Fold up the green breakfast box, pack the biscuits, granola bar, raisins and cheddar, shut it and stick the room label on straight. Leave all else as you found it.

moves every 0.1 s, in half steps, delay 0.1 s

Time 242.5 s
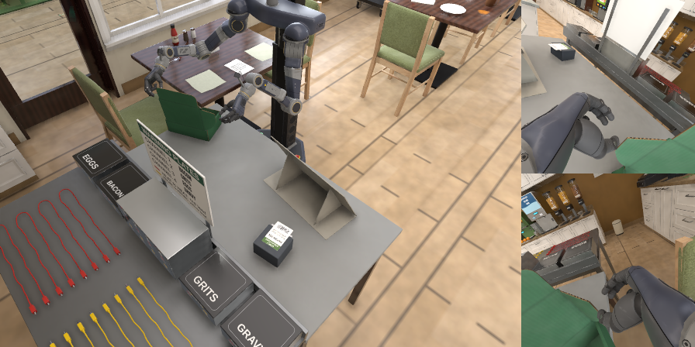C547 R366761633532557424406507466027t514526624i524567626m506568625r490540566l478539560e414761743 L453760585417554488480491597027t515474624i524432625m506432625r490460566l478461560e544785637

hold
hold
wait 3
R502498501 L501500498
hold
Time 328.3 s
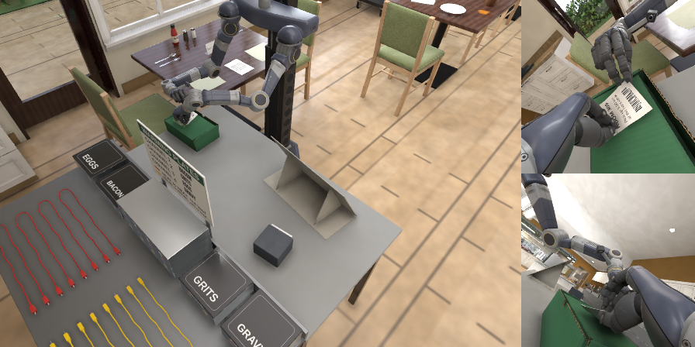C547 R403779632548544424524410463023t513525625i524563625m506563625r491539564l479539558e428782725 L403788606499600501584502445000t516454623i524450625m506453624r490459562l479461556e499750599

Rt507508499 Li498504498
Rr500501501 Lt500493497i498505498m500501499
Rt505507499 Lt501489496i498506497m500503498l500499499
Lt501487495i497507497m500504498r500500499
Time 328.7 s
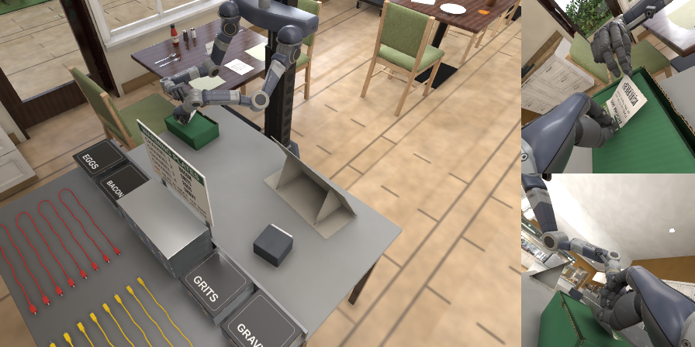C547 R402779634548544424524410463020t516529625i524563625m506563625r490540566l478539559e427781727 L403788606498600501584502445000t515455623i524451625m506453623r490459562l479461556e499750599

hold
Rt503505499 Lt501490496i498506498m500503499l501500499
Rt502504499 Lt501487495i498507497m499504498
Rt501503499 Lr500499499
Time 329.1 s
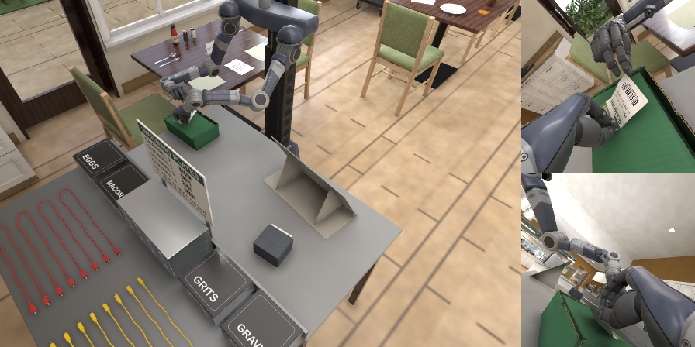C547 R401778634548544424524410463016t518532624i524563625m506563625r490540566l478539559e427781727 L403788606498600501584502445000t516455623i524450625m506454624r490459561l479460555e499750599

Rt497498500
Rt496496501 Lt502484493i497510496m500506497
Lt502483492i496511495m500506496r500500499l500500499
hold
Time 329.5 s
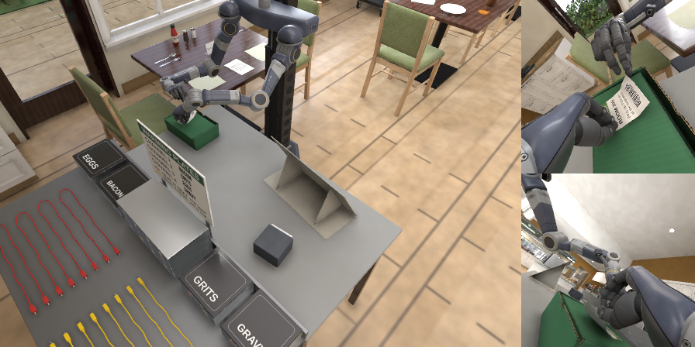C547 R401778635548544424524410463018t516531624i524563625m506563625r490540566l478539559e427781727 L403788606498600501584502445000t516453623i525450626m505454623r490458560l479460554e499750599

hold
Lt503479489i496513494m500508495r500499499
Lt504477487i496515493m500510494r500499498l500499499
Lt503477488m500509494
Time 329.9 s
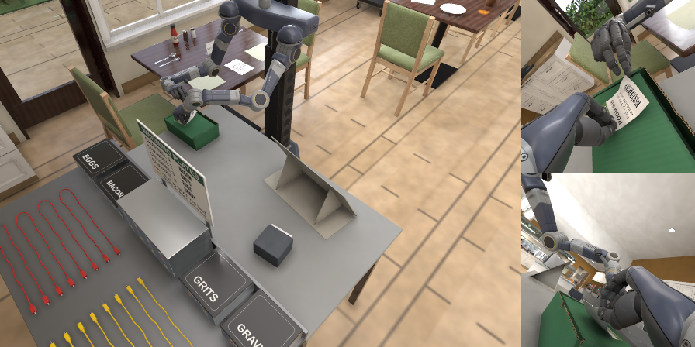C547 R401778635548544424524410463018t515530625i524563625m506563625r490540566l478539559e427781727 L403788607498600501584502445000t516452622i523449626m506454623r490458559l479460554e499750599

Lt502478488i497515493l500499499
Lt504474485i498518491m499510493l500500499
Lt505472484i497519491m500511493r499499499l500500499
L506512492t505472484m500512493
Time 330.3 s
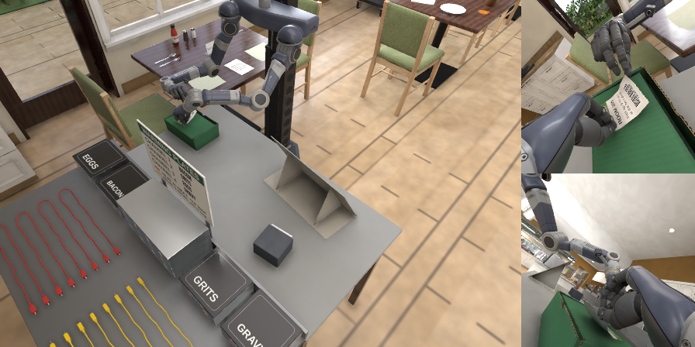C547 R401778635548544424524410463018t515530625i524563625m506563625r490540566l478539559e427781727 L403788606498600501584502445000t515452622i523449625m505454623r490458558l478459552e499750599

L509500495t504473484m499511493r500499499l500499499
L518488494t503478488i494514494m499509495r500500499
L523476490t503480489i494512494l501500500
L531476486t502482491i494510495m499508496
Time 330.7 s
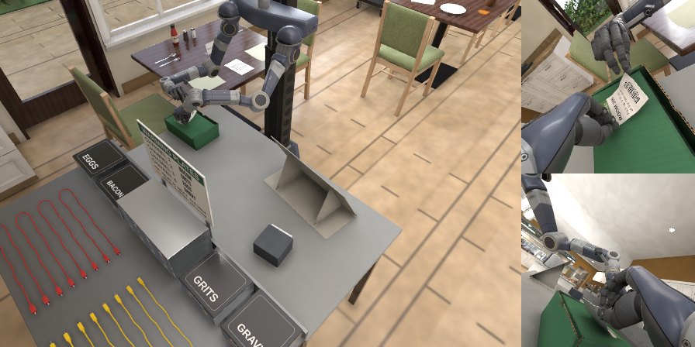C547 R401778634548544424523410463018t515530625i524563625m506563625r490540566l478539559e427781727 L405786605500600500584500446000t517450622i526451625m506454623r490457556l478458551e500750598

L539486483t501485493i496511495m499506497r500501501l501501501
L528496487t501483491i498517493m499507496
L512500494t500486493i497514494m499505497r500500501
Lt502481490i495515493m499507495r500500501l500500501
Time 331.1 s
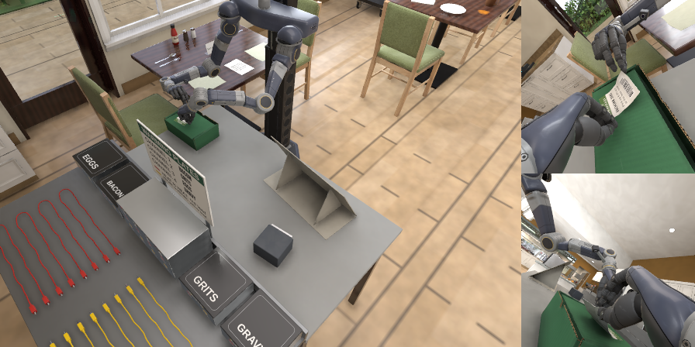C547 R401778635548544424524410463018t515530625i524563625m506563625r490540566l478539559e428781727 L411784602499600500584500446000t516451622i523448626m505455623r490458557l479459552e505751596

Lt503477487i496517492m499510494
Lt501480489i496516493m498508495r500500499l500499500
Lt502479488i497519492m498508495r500500499l500500499
Lt501480489i496517492
